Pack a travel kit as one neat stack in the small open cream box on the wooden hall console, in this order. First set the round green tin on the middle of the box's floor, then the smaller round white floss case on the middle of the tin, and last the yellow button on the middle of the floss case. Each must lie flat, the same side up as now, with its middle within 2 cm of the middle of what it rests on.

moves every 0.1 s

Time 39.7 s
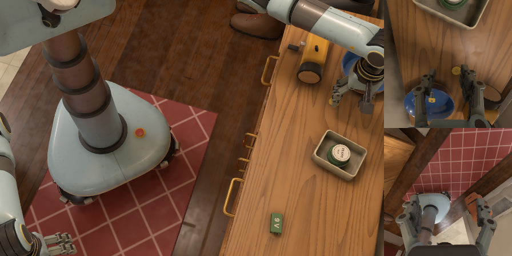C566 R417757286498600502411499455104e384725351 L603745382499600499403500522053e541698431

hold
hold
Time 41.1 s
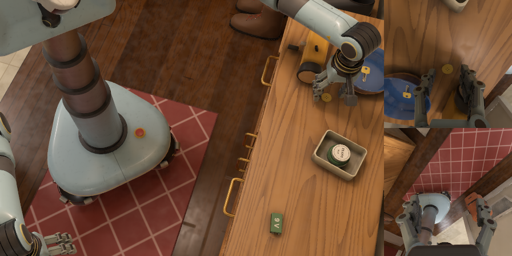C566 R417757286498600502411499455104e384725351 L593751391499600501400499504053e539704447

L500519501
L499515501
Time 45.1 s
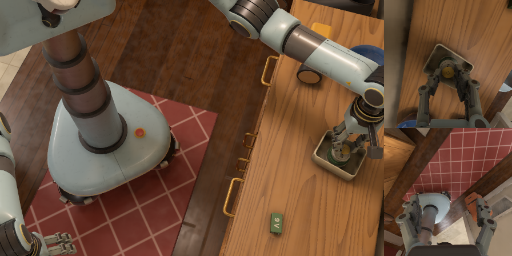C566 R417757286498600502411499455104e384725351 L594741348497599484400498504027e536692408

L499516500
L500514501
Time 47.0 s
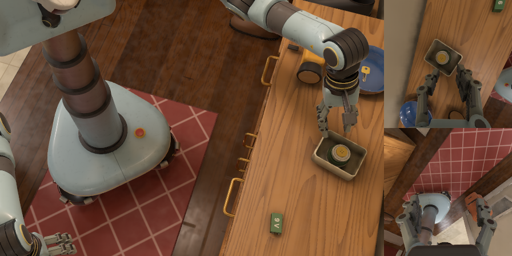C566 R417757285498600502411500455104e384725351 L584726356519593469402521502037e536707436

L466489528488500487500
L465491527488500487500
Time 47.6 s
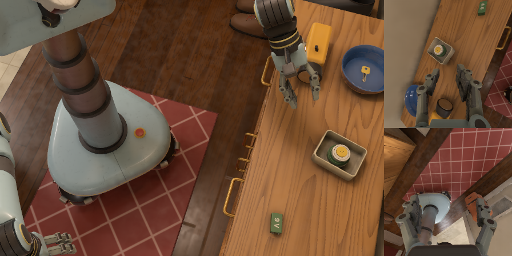C566 R416757286498600502411499455104e384725351 L567718370541578452410544495037e541694474

hold
hold
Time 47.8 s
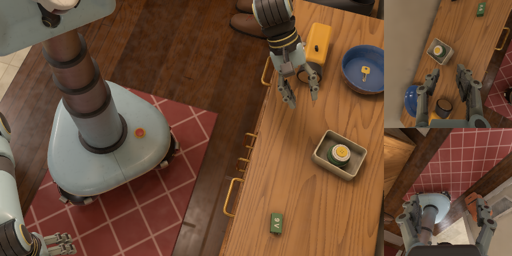C566 R416757285498600502411499455104e384725351 L566718369540577451410544496037e541693475

hold
hold
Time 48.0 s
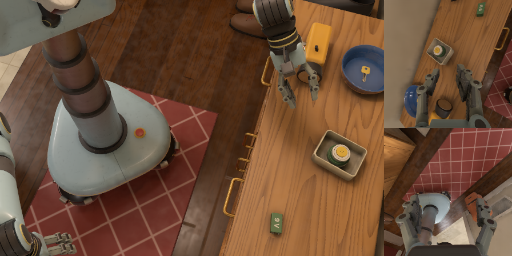C566 R416757286498600502411499455104e384725351 L566718370540577451410544496037e541692475

hold
hold
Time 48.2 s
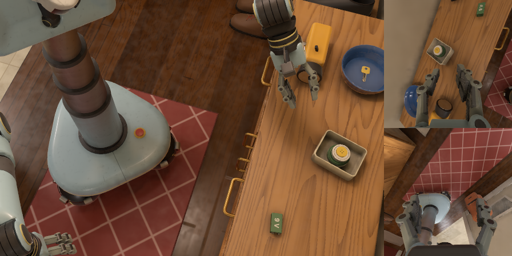C566 R417757286498600502411499455104e384725351 L567718370540578451410544496037e541692475

hold
hold
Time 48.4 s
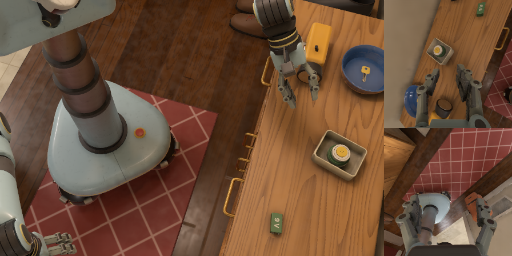C566 R417757286498600502411499455104e384725351 L567718370540578451410543496037e541692475

hold
hold
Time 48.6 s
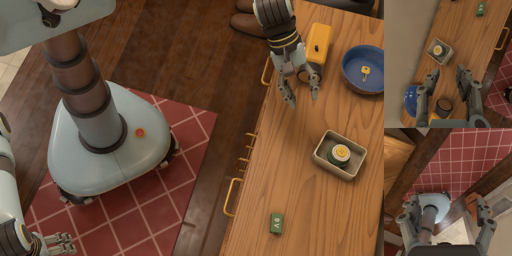C566 R417757286498600502411499455104e384725351 L567718370540578451410544496037e541692475

done
